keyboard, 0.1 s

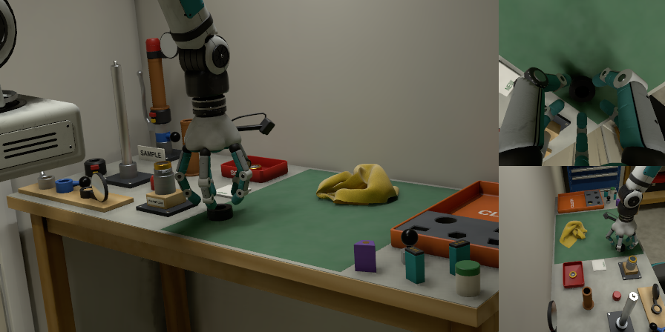R -91 426 1433, 0 100 0, -78 0 -62, 61, tips 0 -39 146, 37 -12 146, 23 31 146, -23 31 146, -36 -12 146. Base. Camera 469, -2 25 97, 100 8 0

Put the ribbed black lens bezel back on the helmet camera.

> d1 f7 x8 thumb 0 4 0 index -3 1 0 middle -2 -3 0 ring 2 -3 0 little 4 2 0
